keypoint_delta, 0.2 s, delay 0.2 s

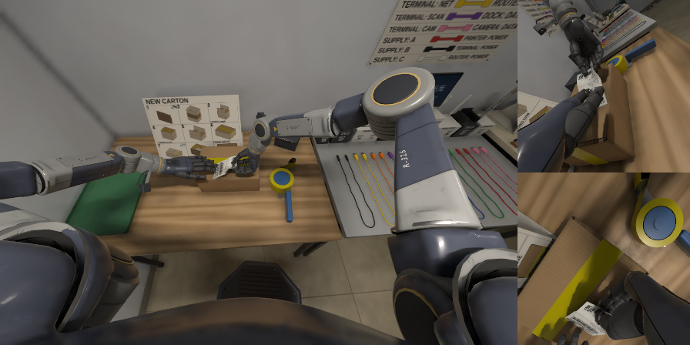R -94 553 415, -86 50 1, 50 86 3, 0, tips 15 43 123, 21 52 126, 2 52 125, -12 47 122, -28 49 109. L -264 604 368, 16 98 6, -91 17 -36, 29, tips 55 -104 74, 27 -143 97, 4 -153 102, -18 -145 98, -40 -123 85. Base. Head 3 56. Camera 1480, 0 83 56, 100 0 0

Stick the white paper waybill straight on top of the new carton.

R507513500500501500500501500t505532482i497473485m503489493r500500500l500500500 L507534501496501499504499502t499500500i500500500m500500500r500500500l500501500 B500500500
